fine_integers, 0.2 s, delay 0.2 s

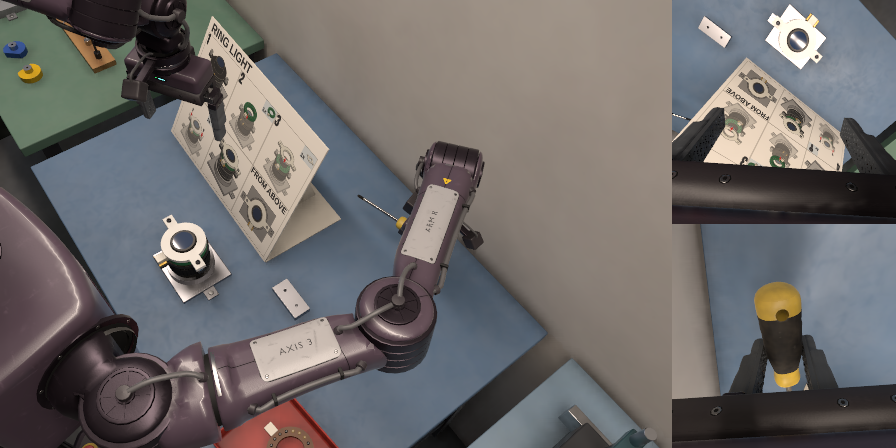R 645 -243 980, 11 20 -97, -99 -1 -12, 32. L 403 74 1263, 0 0 -100, -34 94 0, 110. Base. Camera 73 -474 1937, 43 32 -85, 64 -77 4
64492,-24346,97988,-20846,20382,909,3183,40333,7352,126262,-5355,30937,-45,11000,0,0,0

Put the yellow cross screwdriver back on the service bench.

67637,-21515,95157,-19909,21454,712,0,40330,7395,126261,-5356,30942,-54,11000,-2,-9,2
